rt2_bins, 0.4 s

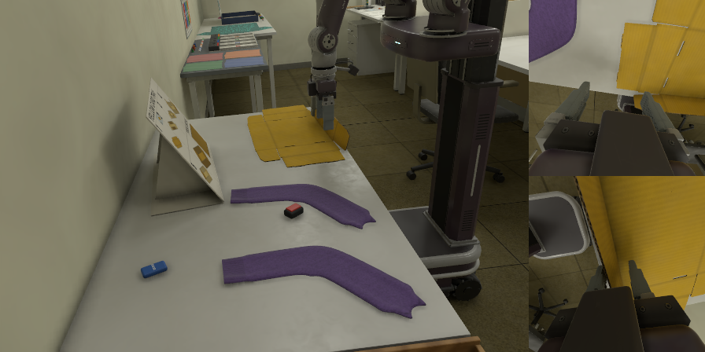R 389 -53 44, 11 1 -99, 99 4 11, 42. L 442 301 142, -1 0 -100, -1 -100 0, 94. Base. Camera 673 1447 556, -3 -89 -45, -99 8 -8

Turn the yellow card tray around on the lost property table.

0 127 127 128 128 128 128 141 127 127 128 128 128 128 0 128 128 128
